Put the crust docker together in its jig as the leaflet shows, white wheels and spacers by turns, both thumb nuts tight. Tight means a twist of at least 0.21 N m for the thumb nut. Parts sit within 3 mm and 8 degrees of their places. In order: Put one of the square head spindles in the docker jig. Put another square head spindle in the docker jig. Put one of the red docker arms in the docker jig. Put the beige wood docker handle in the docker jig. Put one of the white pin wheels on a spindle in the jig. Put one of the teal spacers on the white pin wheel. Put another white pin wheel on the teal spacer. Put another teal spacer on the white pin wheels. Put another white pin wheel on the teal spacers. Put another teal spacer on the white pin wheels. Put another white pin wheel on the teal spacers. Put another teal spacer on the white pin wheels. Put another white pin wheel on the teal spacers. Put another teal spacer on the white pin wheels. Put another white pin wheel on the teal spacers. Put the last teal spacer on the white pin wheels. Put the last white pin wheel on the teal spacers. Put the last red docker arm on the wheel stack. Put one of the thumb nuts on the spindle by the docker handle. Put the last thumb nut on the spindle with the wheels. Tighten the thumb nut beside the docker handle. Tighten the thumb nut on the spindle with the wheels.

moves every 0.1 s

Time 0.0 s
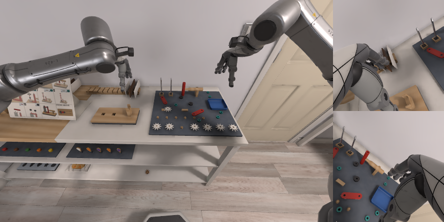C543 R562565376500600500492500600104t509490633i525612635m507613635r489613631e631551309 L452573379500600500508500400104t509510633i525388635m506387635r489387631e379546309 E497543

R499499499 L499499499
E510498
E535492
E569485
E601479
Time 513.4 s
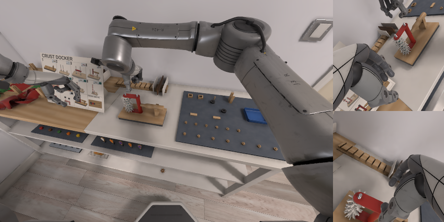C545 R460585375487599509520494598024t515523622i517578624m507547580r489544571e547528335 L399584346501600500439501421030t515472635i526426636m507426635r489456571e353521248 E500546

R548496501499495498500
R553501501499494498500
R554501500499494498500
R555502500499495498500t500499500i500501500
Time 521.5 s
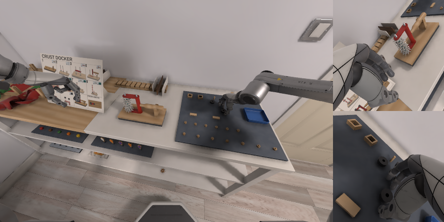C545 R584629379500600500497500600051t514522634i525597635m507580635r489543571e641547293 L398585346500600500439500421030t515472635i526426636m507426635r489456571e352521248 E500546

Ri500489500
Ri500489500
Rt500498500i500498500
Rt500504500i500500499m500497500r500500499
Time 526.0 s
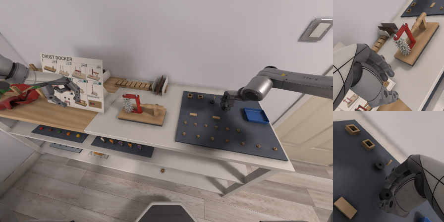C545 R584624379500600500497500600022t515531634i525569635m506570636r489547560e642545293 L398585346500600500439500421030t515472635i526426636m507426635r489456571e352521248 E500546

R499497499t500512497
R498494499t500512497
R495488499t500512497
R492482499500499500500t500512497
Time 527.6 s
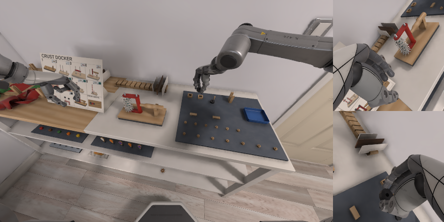C545 R538590377502600501467499594022t515531634i525569635m506570636r489547560e625533311 L398584346500600500439500421030t515472635i526426636m507426635r489456571e352521248 E500546

R449495498501488500500t499512497
R449496497500489500500t499512497
R449496497501489500500t499512497
R449496497501489500500t499512497
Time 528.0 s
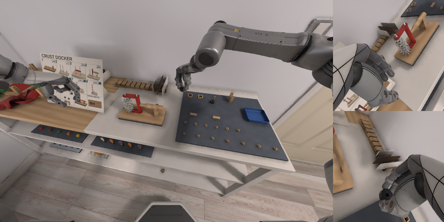C545 R516588376503600502452499588022t515531634i525569635m506570636r489547560e611533322 L398584346500600500439500421030t515472635i526426636m507426635r489456571e352521248 E500546

R449496497501488500500t499512497
R449495497501488500500t499513496m501493497
R449495497501489500500t498512496
R449495498501489500500t499514496i499494498
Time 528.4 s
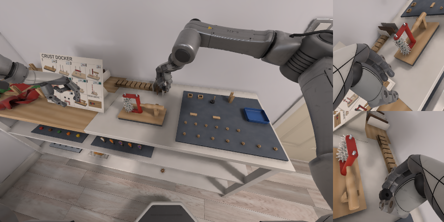C545 R494587375503600503438500579022t515531634i525569635m507570635r489547560e595534330 L399584346500600500439500421030t515472635i526426636m507426635r489456571e352521248 E500546

R449495498501489500500t499516496i499493498m499492497
R449495497501489500500t499517495
R453495497501489500500t499517495i499493498
R457496498501490500500t499517495
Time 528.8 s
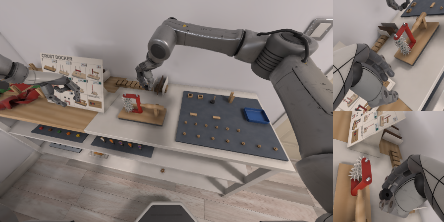C545 R474585374504600504426500568022t515532634i526569635m506570635r489547560e577535336 L399584346500600500439500421030t515472635i526426636m507426635r489456571e352521248 E500546

R465499498501492500500t499517495
R473503499501494501500t499516495
R482509499501496501500t499516496
R489513499t498514496i499494498
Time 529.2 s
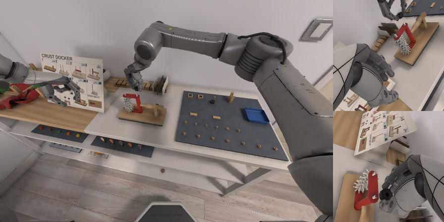C545 R463588374504600505421500562022t515532634i526569635m506570635r489547560e566537338 L399584346500600500439500421030t515472635i526426636m507426635r489456571e353521248 E500546

R494512499t498511497i499495499m500494498
R497509499t498511497
R499505499t498511497
Rt498512497
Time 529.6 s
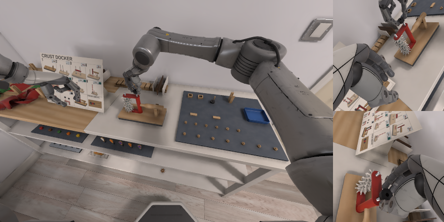C545 R461591374504600505421500562022t515531634i525569635m507570635r489547560e564539338 L399584346501600500439501421030t515472635i526426636m507426635r489456571e352521248 E500546

Rt498512497
Rt498511497
Rt498512497
Rt498512497
Rt498512497
R502499498t498512497
Rt497512497
Rt497512497
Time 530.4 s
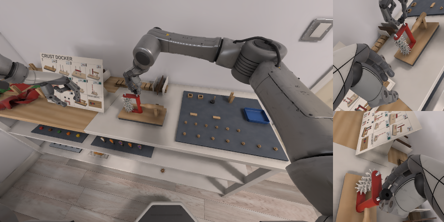C545 R461591374503600505421500562022t515531634i525569635m507570635r489547560e565539338 L399584346501600500439500421030t515472635i526426636m507426635r489456571e352521248 E500546

Rt497512497
Rt497512497
Rt497512497
Rt497512497
R501499498499500501500t497512497
Rt497512497
R502500499499500502500t497512497
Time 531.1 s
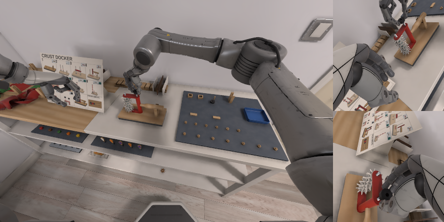C545 R461591373503600504421500562022t515531634i525569635m507570635r489547560e565540338 L399584346501600500439501421030t515472635i526426636m507426635r489456571e352521248 E500546

R502500498499500502500t497512497
R502500498499500502500t497512497
R501499498499500502500t497512497
R501499498498500502500t497512497
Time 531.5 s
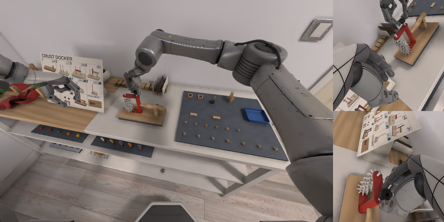C545 R461592373500600502421499562022t515531634i525569635m507570635r489547560e566541338 L399584346501600500439501421030t515472635i526426636m507426635r489456571e352521248 E500546

R501499498498500502500t497512497
R502499499499500502500t497512497
R502500499499500502500t497512497
R502500498499500502500t497512497
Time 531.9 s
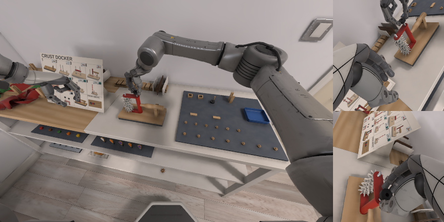C545 R461592373497600500421498562022t515531634i525569635m507570635r489547560e567543338 L399584346501600500439501421030t515472635i526426636m507426635r489456571e352521248 E500546

Rt497512497
Rt497512497
Rt497512497
Rt497512497
Rt496512497
Rt496512497
Rt496512496
R500499499500500499500t496512496
